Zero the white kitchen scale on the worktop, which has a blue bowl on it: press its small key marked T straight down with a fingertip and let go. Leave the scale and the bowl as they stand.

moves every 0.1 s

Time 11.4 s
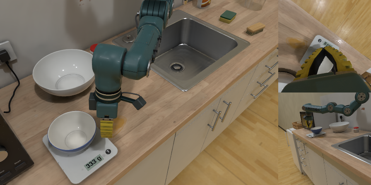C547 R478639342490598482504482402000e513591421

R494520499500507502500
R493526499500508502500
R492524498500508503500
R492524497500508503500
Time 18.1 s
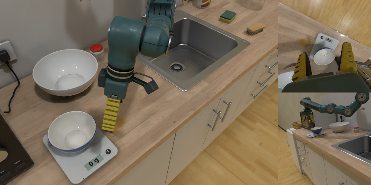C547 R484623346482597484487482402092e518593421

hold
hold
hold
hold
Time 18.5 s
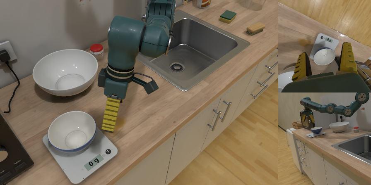C547 R484623346482597484487482402092e518593421

done
